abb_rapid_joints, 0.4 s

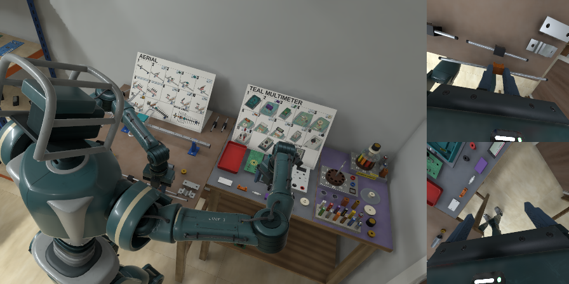R joints 120 68 -123 89 101 -85 40, 459 -440 182, 0 0 -100, -39 -92 0, 110. L joints 88 2 -105 107 84 -76 122, 299 -67 60, 0 0 -100, 28 -96 0, 23. Torso joints 431. Base. Camera -242 -517 1056, 64 30 -71, 52 -85 11
T_ROB_R: MoveAbsJ [119.6,68.3,-122.9,89.2,100.9,-85.4,40.0], vmax, fine, tool0;
T_ROB_R: g_MoveTo 110.0;
T_ROB_L: MoveAbsJ [88.2,1.6,-104.9,106.7,83.8,-76.1,122.1], vmax, fine, tool0;
T_ROB_L: g_MoveTo 22.7;
Set_torso [431.4];
Set_base [0.0,0.0,0.0];

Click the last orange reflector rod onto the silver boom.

T_ROB_R: MoveAbsJ [119.7,68.3,-122.8,89.1,100.9,-85.5,40.0], vmax, fine, tool0;
T_ROB_L: MoveAbsJ [95.2,14.9,-100.2,116.9,90.5,-80.0,134.3], vmax, fine, tool0;
T_ROB_L: g_MoveTo 11.6;
